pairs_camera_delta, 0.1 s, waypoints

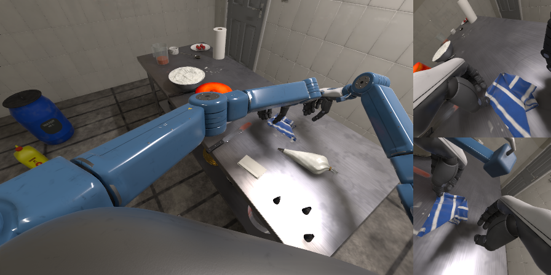R 564 -121 880, 1 66 75, -36 -70 62, 29, tips 21 41 177, 30 92 178, 5 91 178, -18 92 173, -39 95 155. L 363 -107 906, 0 68 74, 43 66 -61, 27, tips 21 -42 177, 30 -91 178, 6 -91 178, -18 -92 173, -39 -95 155. Camera 652, 0 -66 -75

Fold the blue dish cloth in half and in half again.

R: position x=+3 y=-1 z=-6 rotation rx=-0.2 ry=+0.2 rz=+0.5 grip=+1 thumb thumb_x=+0 thumb_y=+0 thumb_z=+0 index index_x=+0 index_y=-1 index_z=+0 middle middle_x=+0 middle_y=+0 middle_z=+0 ring ring_x=+0 ring_y=-1 ring_z=+0 little little_x=+0 little_y=+0 little_z=+0 | L: position x=+6 y=+16 z=+14 rotation rx=+0.5 ry=-0.6 rz=-0.5 thumb thumb_x=+0 thumb_y=+0 thumb_z=+0 index index_x=+0 index_y=+0 index_z=+0 middle middle_x=+0 middle_y=+0 middle_z=+0 ring ring_x=+0 ring_y=+0 ring_z=+0 little little_x=+0 little_y=+0 little_z=+0
